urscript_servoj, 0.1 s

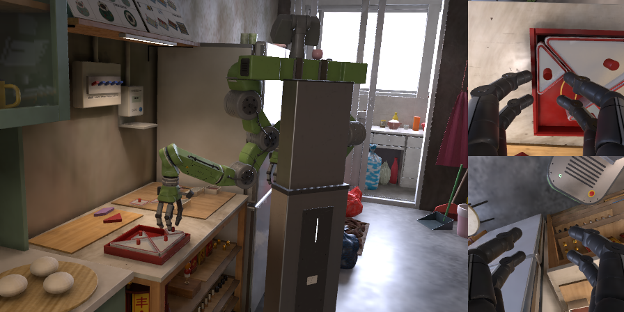R joints -12 -52 73 96 70 -160 -35, 326 -146 110, 0 0 -100, -46 89 0, 60, tips 18 -38 147, 18 37 147, -18 37 147, -18 -38 147. L joints 93 -38 59 94 119 150 -19, 69 481 63, 1 1 -100, -70 71 0, 39, tips 18 30 146, 18 -26 146, -18 -25 146, -18 24 146. Torso joints 695. Base. Camera -1296 929 616, 87 -45 -20, -45 -89 5
servoj([-0.2036, -0.9094, 1.2812, 1.6713, 1.2303, -2.7882, -0.6109]) # right
rq_move(134) # right
set_thumb([0.018, -0.038, 0.147]) # right
set_index([0.018, 0.037, 0.147]) # right
set_middle([-0.018, 0.037, 0.147]) # right
set_ring([-0.018, -0.038, 0.147]) # right
servoj([1.6193, -0.6706, 1.0239, 1.6354, 2.0795, 2.6122, -0.3386]) # left
rq_move(175) # left
set_thumb([0.018, 0.030, 0.146]) # left
set_index([0.018, -0.026, 0.146]) # left
set_middle([-0.018, -0.025, 0.146]) # left
set_ring([-0.018, 0.024, 0.146]) # left
set_torso([0.695])
set_base([0.000, 0.000, 0.0000])

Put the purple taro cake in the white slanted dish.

servoj([-0.2048, -0.8879, 1.2414, 1.6847, 1.2152, -2.7722, -0.6246]) # right
rq_move(133) # right
set_index([0.018, 0.038, 0.147]) # right
set_middle([-0.018, 0.038, 0.147]) # right
servoj([1.5483, -0.6577, 1.0755, 1.5707, 2.0793, 2.6130, -0.3569]) # left
rq_move(147) # left
set_thumb([0.018, 0.035, 0.146]) # left
set_index([0.018, -0.034, 0.147]) # left
set_middle([-0.018, -0.034, 0.146]) # left
set_ring([-0.018, 0.034, 0.147]) # left
set_torso([0.701])
